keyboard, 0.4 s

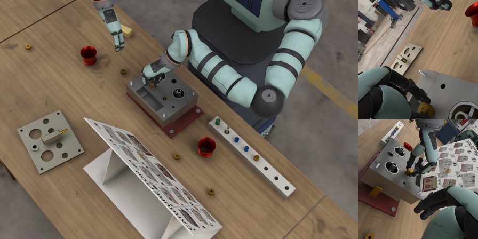R -131 1177 978, 1 100 0, 38 0 -92, 54, tips 13 6 105, 18 73 105, 3 72 105. L -12 1225 848, 0 100 0, 94 0 34, 1, tips 7 -29 105, 20 -48 106, 6 -38 58. Base. Camera 2143, 5 86 50, 100 -6 0

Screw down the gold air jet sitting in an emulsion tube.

L> z2 thumb -8 15 3 index 6 -14 4
